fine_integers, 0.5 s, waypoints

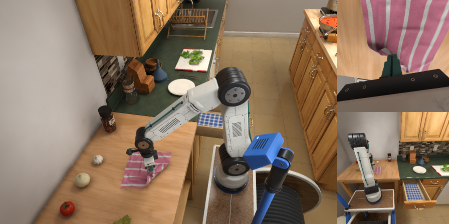R 631 79 979, 0 0 -100, 44 -90 0, 2. Camera 305 666 1924, 24 -71 -66, -96 -26 -8
63143,7931,97867,-30567,-7150,-10,211

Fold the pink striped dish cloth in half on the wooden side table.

64228,5124,98221,-31188,-4276,17,0
